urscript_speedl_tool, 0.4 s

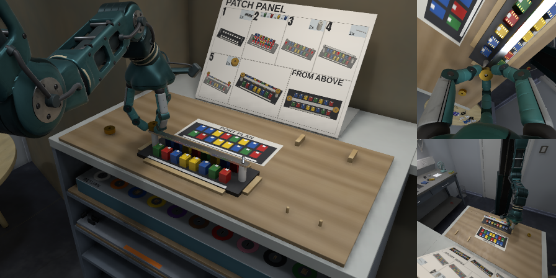R -118 389 723, 0 100 0, -44 0 -90, 21, tips 0 -19 152, 16 9 151, -17 10 152. Base. Camera 464, 0 51 86, 100 0 0

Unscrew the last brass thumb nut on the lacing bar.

speedl(in_tool([-0.001, 0.000, -0.007, 0.00, 0.00, 1.50]), a=5)
rq_move(208)
set_thumb([0.000, -0.018, 0.002])
set_index([0.016, 0.009, 0.002])
set_middle([-0.016, 0.009, 0.003])
set_base([0.000, 0.000, 0.000])
